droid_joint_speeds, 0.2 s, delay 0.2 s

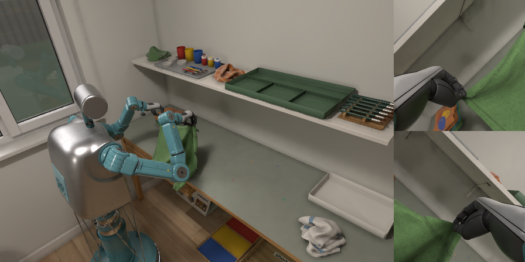R joints 59 25 -25 124 19 -99 33, 568 -178 1103, 43 3 -90, 90 6 43, 0, tips 16 45 122, 21 57 125, 3 53 123. L joints 55 16 -28 120 13 -102 31, 563 132 1053, 32 -3 -95, -94 8 -32, 0, tips 13 -51 120, 22 -50 123, 5 -57 125. Torso joints 274. Base. Camera -258 -1217 1875, 54 66 -52, 73 -68 -9

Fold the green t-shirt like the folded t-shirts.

[0.15, -0.18, -0.14, -0.76, -0.08, 0.35, -0.12, 1.00, 0.000, 0.000, 0.000, 0.000, 0.000, 0.000, 0.000, 0.000, 0.000, 0.08, -0.04, 0.04, -0.65, 0.13, 0.33, -0.17, 1.00, 0.000, 0.000, 0.000, 0.000, 0.000, 0.000, 0.000, 0.000, 0.000, 0.000, 0.000, 0.000, 0.00]
